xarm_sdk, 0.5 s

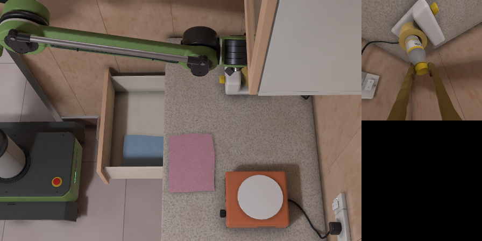R 1083 112 580, 29 55 -78, -89 46 -1, 33. Camera 913 -725 1923, -4 40 -92, 100 1 -4
arm.set_servo_cartesian([1082.9, 111.7, 580.0, -179.5, 38.6, -117.0])
arm.set_gripper_position(295)

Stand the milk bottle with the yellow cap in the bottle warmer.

arm.set_servo_cartesian([1092.1, 106.2, 544.7, -179.6, 38.0, -117.0])
arm.set_gripper_position(0)
